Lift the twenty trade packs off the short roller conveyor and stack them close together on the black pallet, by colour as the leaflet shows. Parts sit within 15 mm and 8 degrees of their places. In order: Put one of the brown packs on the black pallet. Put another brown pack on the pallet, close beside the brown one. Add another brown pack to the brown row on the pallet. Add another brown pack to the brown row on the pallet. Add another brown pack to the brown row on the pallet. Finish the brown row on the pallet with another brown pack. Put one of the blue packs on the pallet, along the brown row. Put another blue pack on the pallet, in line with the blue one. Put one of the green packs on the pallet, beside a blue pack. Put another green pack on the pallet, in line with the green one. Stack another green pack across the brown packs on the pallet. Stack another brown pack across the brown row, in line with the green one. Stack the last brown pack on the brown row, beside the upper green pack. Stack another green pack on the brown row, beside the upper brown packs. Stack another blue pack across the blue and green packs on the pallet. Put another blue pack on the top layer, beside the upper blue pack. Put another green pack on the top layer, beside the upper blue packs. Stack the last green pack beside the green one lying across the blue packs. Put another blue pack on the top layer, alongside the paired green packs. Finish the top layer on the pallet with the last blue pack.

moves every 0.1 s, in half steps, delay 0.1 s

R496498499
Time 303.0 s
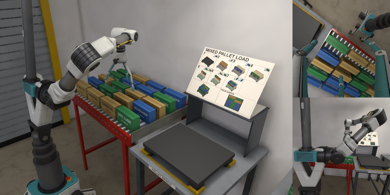C527 R463641565500600500428500570175t500404700i583548700m417548700e437571480

R496494499
R496484499e490482498
R494470499500500498500e480460500
R494456499e473440501
R492444498e475434503
R496436499e474432505
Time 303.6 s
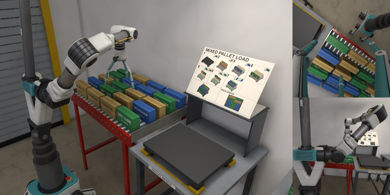C527 R463635565500600500428500570175t500404700i583548700m417548700e432562480

R498440500e481436504
R498442500e483438503
R496446499e487440501
R498446502e489440502
R498446502e491442502
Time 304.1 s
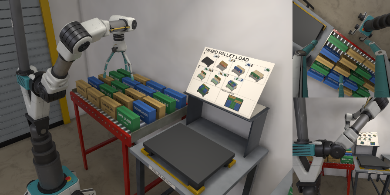C527 R463623565500600500428500570175t500404700i583548700m417548700e427547482

R498448502e491444502
R498452502e494446501
R498450502e494446501
R498448502e493444503
R498446502e493444503
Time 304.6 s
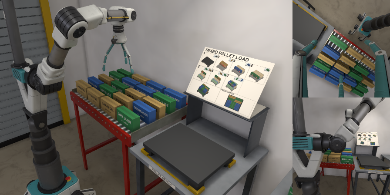C527 R463612565500600500428500570175t500404700i583548700m417548700e425534484

R496448501e493444503
R498448502e494446501
R498448500e493446503
R498450500e495448503
R496452501e495448503
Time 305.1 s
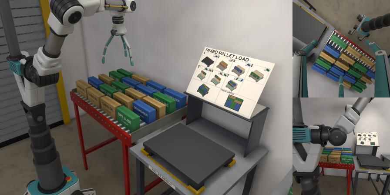C527 R463601565500600500428500570175t500404700i583548700m417548700e422521485

R496454501500500500500e495448503
R498458502e497448504
R498466502e500454502
Re502472500
hold
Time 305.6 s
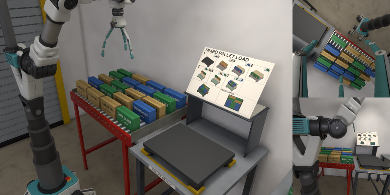C527 R463592565500600500428500570175t500404700i583548700m417548700e421510486

hold
hold
hold
B502498501
B509491503
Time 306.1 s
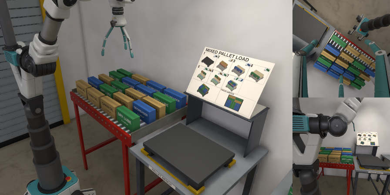C527 R463592566500600500428500570175t500404700i583548700m417548700e421510487

B520481507
B529471510
B534466512
B533467511
B526475509
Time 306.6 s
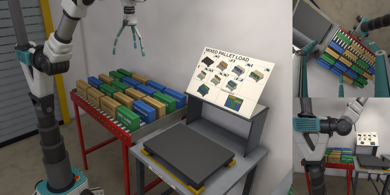C527 R484592571500600500426500567175t500404700i583548700m417548700e445510490

B515487505
hold
hold
hold
hold
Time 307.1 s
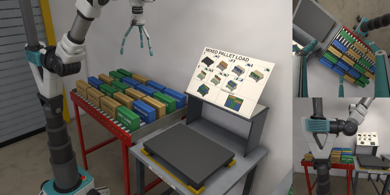C527 R487591573501600500425501566175t500404700i583548700m417548700e448509493

hold
hold
hold
hold
hold
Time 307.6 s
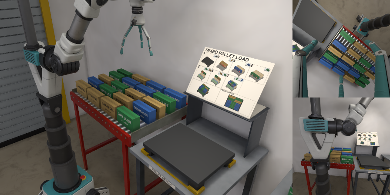C527 R489592572500600500425500566175t500404700i583548700m417548700e450510491

R493496503
hold
hold
Rt500501499i499499499m501499499
Rt500507501i492495502m508495502
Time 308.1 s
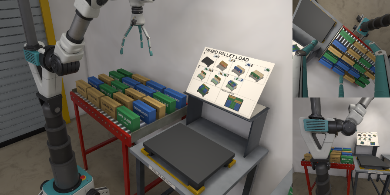C527 R488592572500600500425500566175t500404699i583548700m417548700e449510492

Rt500508501i491495502m509495502
Rt500511502i490494502m510494502
Rt500510501i492496501m508496501
Rt500509501i493496501m507496501
Rt500509500i493496500m507496500
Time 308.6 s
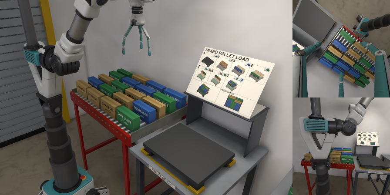C527 R488592572500600500425500566148t500419701i570540702m431540702e449510492

Rt500509500i493496500m507496500
Rt500508500i494497500m506497500
Rt500508500i494497500m506497500
Rt500508499i494497499m506497499
Rt500507499i495497499m505497499
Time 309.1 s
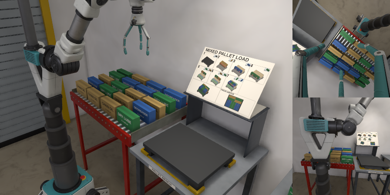C527 R488592572500600500425500566123t500433701i559534702m441534702e449510492

Rt500507499i495497499m505497499
Rt500506499i494497499m506497499
Ri494497499m506497499
R494496499
hold
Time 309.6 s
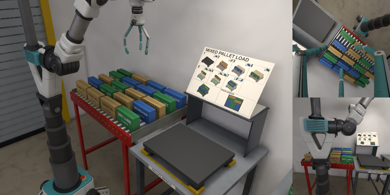C527 R488592572500600500425500566105t500442700i551530700m449530700e449510492

hold
Ri500499500m500499500
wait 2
R496496499
R499496494
R507494485502500498500
R518494473506502499500
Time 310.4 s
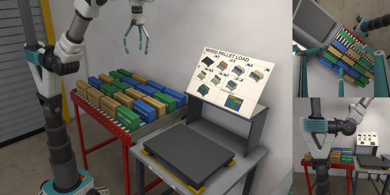C527 R489591571500600500425500566104t500442700i551529700m449529700e449510490

R529494461509502498500
R538494447511502498500
R544498436511500498500e504532431
R546504426513500499500
R549512420515500499500
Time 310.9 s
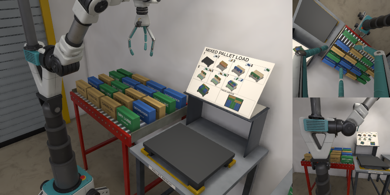C527 R498591560501600509426495567104t500442700i551529700m449529700e450516477

R551522415515498499500
R551534413516496499500
R549548414516494501500
R543562423518490502500
R541578433518488504500e526610424
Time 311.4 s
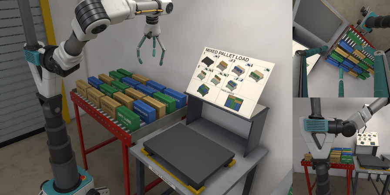C527 R509599542500598522424486563104t500442700i551529700m449529700e453533457

R535592448518482504500e532622433
R532606466516478503500e540630445
R526616485514474501500e545634460
R521622508513470499500e552636478
R514626532513466499500e556632497
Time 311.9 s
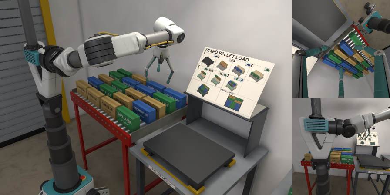C527 R516623536493594534415476546104t500442700i551529700m449529700e461560445

R505624556511460498500e562628517
R497618575509456496500e566620536
R491608592506452491500e569608551
R484596605504450489500
R480584612503448486500
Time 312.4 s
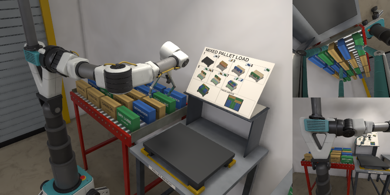C527 R516649552484592537404477514104t500442700i551529700m449529700e475586454

R476572615501446484500
R476558615502446482500e557550588
R475546611500448480500e551518586
R476534605499450477500e547502589
R479524598495452474500e541494586
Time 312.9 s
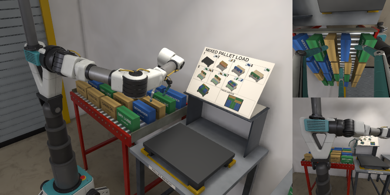C527 R511662577482594530404490474104t500442700i551529700m449529700e488596474

R481516588495456474500e534494581
R486510575495460476500e528490573
R487504563494464478500e521490564
R491500553496470481500e517482555
R493498543495474483500e513484546
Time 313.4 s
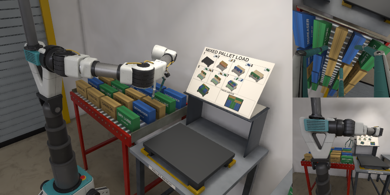C527 R509665593490597521416503446104t500442700i551529700m449529700e495593491

R495496534497480485500e509484535
R497496524496486489500
R497496516499492494500
hold
hold
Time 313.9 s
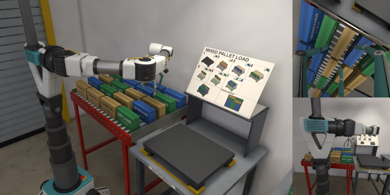C527 R510665598495598519422508438104t500442700i551529700m449529700e496591497

hold
R498528500
R500558500498498498500
R500590500
R502600502
R500598500
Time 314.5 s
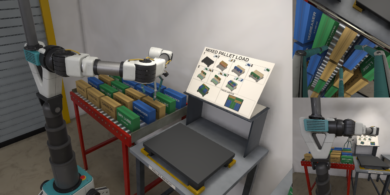C527 R510676598496598518423508437104t500442700i551529700m449529700e496595498

R498588500
R498570500
R498552502
R498530500
hold
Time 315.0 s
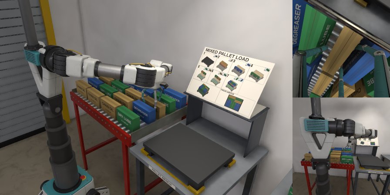C527 R511693598496598518423508437104t500442700i551529700m449529700e496601500

hold
hold
Rt500514500i490494500m510494500
Rt500516501
Rt500511502
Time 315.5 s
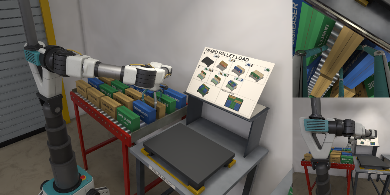C527 R511694598496598518423509437092t500449700i546526700m454526700e496601500

Rt500509502
R498496502t500510501i497499499
Rt500512501i496499499
Rt500512500i496498499
Ri496495499m502498499
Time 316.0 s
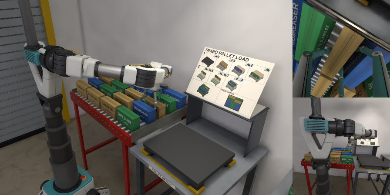C527 R511694598496598519423509437078t500460703i540526699m459525700e496601500

Ri497493499m503496498
Rt500509499i497490499m504493498
Ri498487499m504491498
Ri498486500m504490499
hold
R498494500
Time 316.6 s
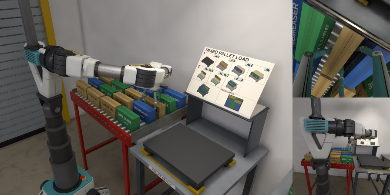C527 R511694598496598519423509437076t500460703i541523699m461524698e496601500

R498476500e501486496
R498454500
R498426502
R496408501
R496402501
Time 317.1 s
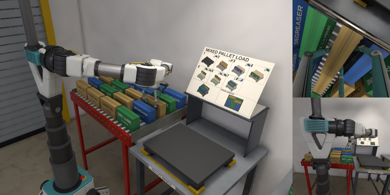C527 R511687598496598518423509437076t500458703i542521700m461523698e496597499

R496410501
R496438499
hold
R496488499
hold
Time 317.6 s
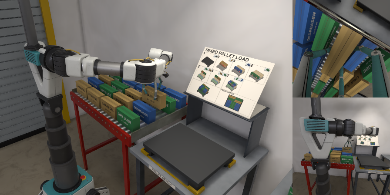C527 R511673598496598518423509437076t500458703i542521700m461523698e496593498

hold
R503480486500502500500
R510462471500506500500
R523442450500510500500
R530432435498514500500
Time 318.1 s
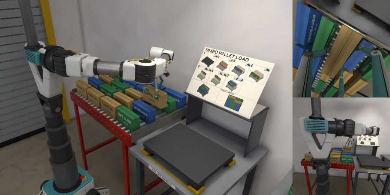C527 R513669594496598518421508439076t500458703i542521700m461523698e495592494

R540438416498518500500
R544452405496520501500
R551470394496524501500
R556484389496526501500
R558494388496528499500
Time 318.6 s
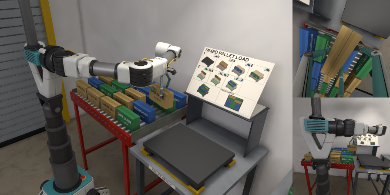C527 R524660573498599517412507453076t500458703i542521700m461523698e491590479

R557498385496528499500
R556500387496528499500
R558506388496528499500
R560514390496530499500
R559520392496530499500
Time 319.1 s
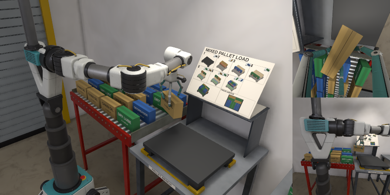C527 R538662548502599514404505472076t500458703i542521700m461523698e484590465

R559524394496532499500
R561524394496534499500
R563526395496536497500
R565526395498536498500
R565526395498538498500
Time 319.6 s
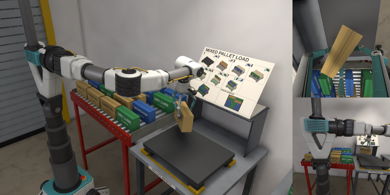C527 R553669525505599511400505498076t500458703i542521700m461523698e480591459

R567526397498540498500
R568526402497542495500
R568524408497544495500
R567522416499544496500
R563518423499544496500
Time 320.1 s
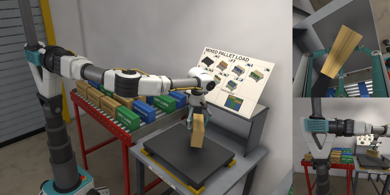C527 R569676503509599508405506529076t500458703i542521700m461523698e480591460

R561518433499544496500
R559516443499546494500
R557514453499546494500e531510549
R553510462499546494500e531510556
R549506471499544494500e530512560
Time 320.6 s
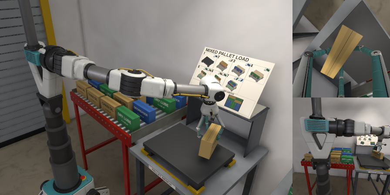C527 R583681490514599504420508560076t500458703i542521700m461523698e485593468

R543506480501542494500e530518561
R533504489501534494500
R524500493501526494500
R511496498499516496500
hold
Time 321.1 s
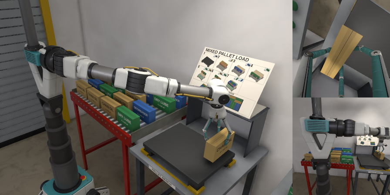C527 R592683487517598501438510578076t500458703i542521700m461523698e489595476

hold
hold
hold
R487504501502500500500
R485516503
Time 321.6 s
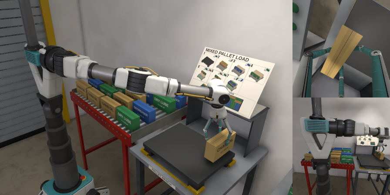C527 R592683487518598501438510578076t500458703i542521700m461523698e489596476

R485528503
R489534502
R491530502
R494522501
R492508500
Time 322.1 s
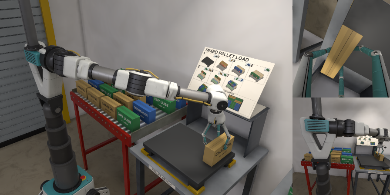C527 R591691488517598502438509578076t500458703i542521700m461523698e490599477

hold
hold
Rt500501500i511507500m488507501
Rt500499500i516510500m483509500
Rt500499500i517510499m483509500
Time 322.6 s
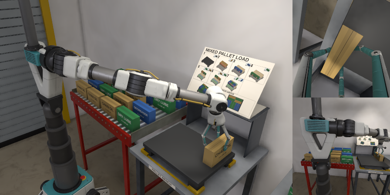C527 R591691487518598502438510578090t500458703i550526700m452528699e490599477

R491498502t500500499i517510498m483510498
Rt500501500i508504500m492505500
Ri503501500m498502500
Ri497498501m503498501
Rm504498500
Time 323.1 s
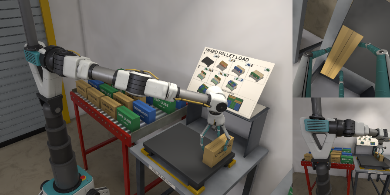C527 R591692487518598502438510578110t500458703i563533699m440535699e490599477

Rm502499500
hold
R494494501502498500500
hold
hold
R491496502500500500500
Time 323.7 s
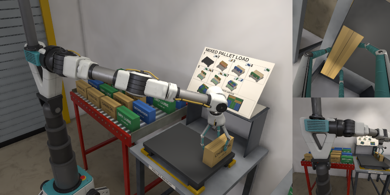C527 R591692487517598503438509578107t500458703i562532700m442534699e490599478

hold
hold
R494478501t500489496i484494500m513492501
R494458501t500481495i488496500m508494501
R491434502500498500500t500484496
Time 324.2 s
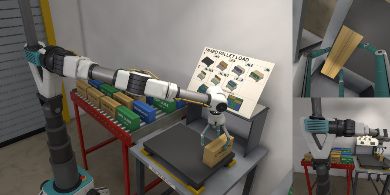C527 R591689488517598502438509578099t500448700i550528700m451529699e490598477

R489420506498494500500t500494499
R482424517498484502500t500501501
R474440527495474503500t500502501
R461466541493466503500
R449484550493460503500
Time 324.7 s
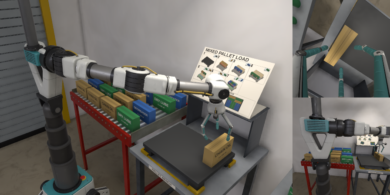C527 R588676492516599502428510568102t500442700i550528700m450528700e487593472

R434494560493456505500
R424496568493454505500
R413498576493454505500
R404498580495454505500
R395498580495456505500
